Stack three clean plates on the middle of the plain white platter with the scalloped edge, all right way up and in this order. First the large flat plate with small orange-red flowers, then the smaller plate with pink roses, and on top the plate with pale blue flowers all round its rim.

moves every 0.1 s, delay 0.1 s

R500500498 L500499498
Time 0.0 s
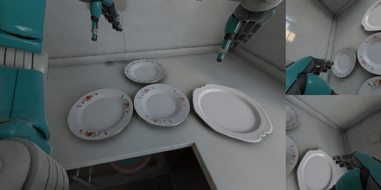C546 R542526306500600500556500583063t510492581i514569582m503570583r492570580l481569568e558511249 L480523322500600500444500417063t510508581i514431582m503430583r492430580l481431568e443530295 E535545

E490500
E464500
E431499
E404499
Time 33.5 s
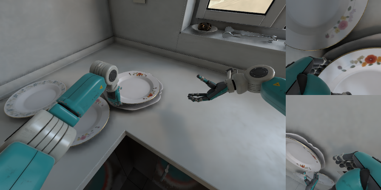C546 R546567326408493538485597480063t510492581i514569582m503570583r492570580l481569568e584546262 L476586335528563573527422557044t510495582i514440583m503442583r492442581l483436570e457551270 E488545

Li500503500
Lr500501499l500503501
Ll500503501
Li500502501l500504501
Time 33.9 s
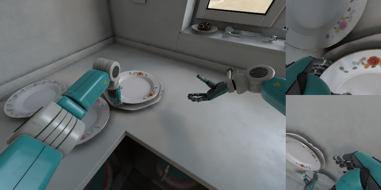C546 R546567326408493538485597480063t510492581i514569582m503570583r492570580l481569568e584546262 L476586335526568569529426561043t510495582i514442582m502443583r492443580l482437570e461547272 E488545

Ll500505502
L499498495l500506502
L497498493
L496498492r500499501
L496498492i500499500l500504501
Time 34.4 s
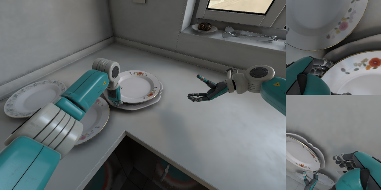C546 R546567326408493538485597480063t510492581i514569582m503570583r492570580l481569568e584546262 L476586335526567569529426561042t510496582i514444583m502443583r492443580l482441572e459548271 E488545

L496498492
L496498491i500500499r500501500l500500501
L496498490l500497500
L496498491e492499499
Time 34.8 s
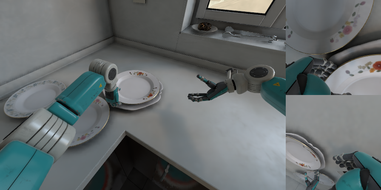C546 R546567326408493538485597480063t510492581i514569582m503570583r492570580l481569568e584546262 L474586332526567569529426561043t510496582i514443583m502442583r492442581l482444573e455551270 E488545

L496499493
L497499495
L498499496
hold
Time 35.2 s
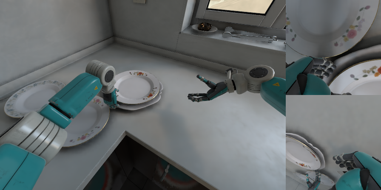C546 R546568326408493538485597480063t510492581i514569582m503570583r492570580l481569568e584546263 L473585330526568569529426561043t510496582i514443582m502442583r492442580l482442572e452551269 E488545

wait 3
L499499497
L497499496
hold
hold
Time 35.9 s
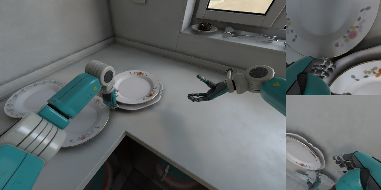C546 R546568326408493538485597480063t510492581i514569582m503570583r492570580l481569568e584546262 L473585330526568569529426561043t510496582i514443582m502442583r492442580l482442572e451551269 E488545

hold
L498495496t500489500i500506500m500511500r500510500l500510500
L495490493501500499500r500511500l500511500
L492487490502500499500t500493500i500506501m500505500r500505500
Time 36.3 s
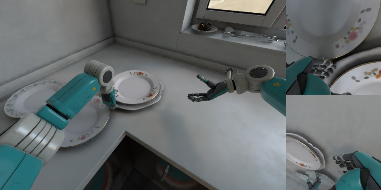C546 R546568326408493538485597480063t510492581i514569582m503570583r492570580l481569568e584546262 L472585329526568569529426561039t510494582i514444582m502445583r492445581l482444573e450551268 E488545

L490486489502501499500t500496500i500505501m500503500r500504500
L488487488502501499500i500505500
L486490487503501499500t500495499i500503499m500503499
L484493484503502499500t501484496i500508498m500505499
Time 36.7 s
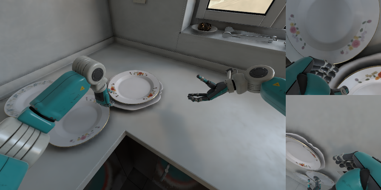C546 R546568326408493538485597480063t510492581i514569582m503570583r492570580l481569568e584546263 L468579326527565571528424559023t510485582i514452583m502453583r492453581l482452572e443552266 E488545

L482495482503502498500t500501500i500501500m500501500
L479496481503502498500t500505501
L476497479503503499500
L475497477503503499500m500499500
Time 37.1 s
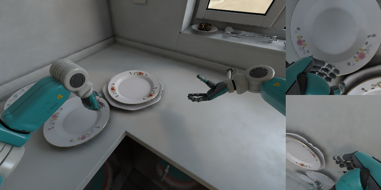C546 R546568326408493538485597480063t510492581i514569582m503570583r492570580l481569568e584546263 L461577319531561573528421555016t510481582i514455582m502455583r492454581l482452572e433554259 E488545

L474497476504503499500t500501500
L473498476504503499500
L473499476504503499500
L472500476503503499500
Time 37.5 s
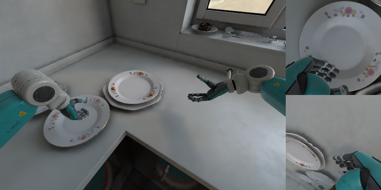C546 R546568326408493538485597480063t510492581i514569582m503570583r492570580l481569568e584546263 L450576309535557575529418549020t510484582i514454583m502454583r492454581l482452572e423554247 E488545

L470501476503503499500
L467502475503503499500
L465503475503503499500
L466504476503502498500
